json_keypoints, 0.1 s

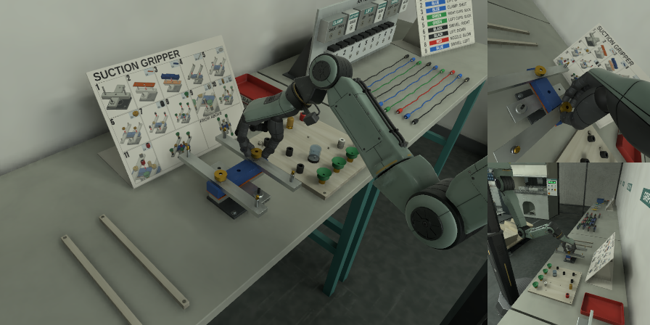R 276 -535 109, 2 -4 -100, 78 -62 4, 20, tips 19 37 148, 31 77 150, 8 76 149, -13 48 73. Base. Camera 611 143 669, -32 -71 -62, -93 36 6
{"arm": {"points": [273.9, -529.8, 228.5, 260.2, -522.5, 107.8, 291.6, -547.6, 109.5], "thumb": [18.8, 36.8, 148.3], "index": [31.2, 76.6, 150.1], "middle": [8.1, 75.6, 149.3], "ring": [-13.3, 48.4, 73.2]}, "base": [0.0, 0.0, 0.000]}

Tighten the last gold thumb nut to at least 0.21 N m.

{"arm": {"points": [276.7, -528.3, 229.3, 269.4, -524.5, 108.9, 283.5, -545.3, 110.0], "thumb": [20.6, 45.6, 146.0], "index": [29.5, 70.8, 148.3], "middle": [8.0, 71.4, 147.6], "ring": [-13.3, 48.9, 71.1]}}
